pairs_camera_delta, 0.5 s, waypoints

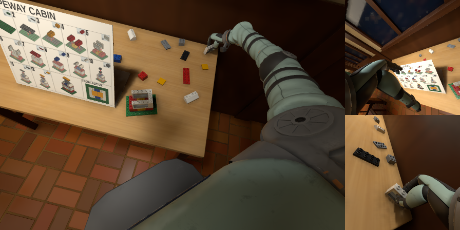R 199 -354 802, -17 32 93, -54 -82 18, 0, tips 12 33 104, 17 43 105, 3 44 105. L -198 -195 177, -10 42 90, 49 81 -32, 81, tips 13 10 103, 18 -89 104, 3 -90 105. Base. Head -30 55. Camera 1278, 10 -42 -90

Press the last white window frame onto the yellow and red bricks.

R: position x=-19 y=+1 z=-48 rotation rx=-0.2 ry=-1.3 rz=-3.0 thumb thumb_x=+1 thumb_y=+10 thumb_z=-4 index index_x=+0 index_y=-6 index_z=-2 middle middle_x=+0 middle_y=-2 middle_z=-1 | L: position x=+0 y=+0 z=+0 | base forward=+0 left=+0 turn_left=+0.0 | head pan=+0.1 tilt=-0.1
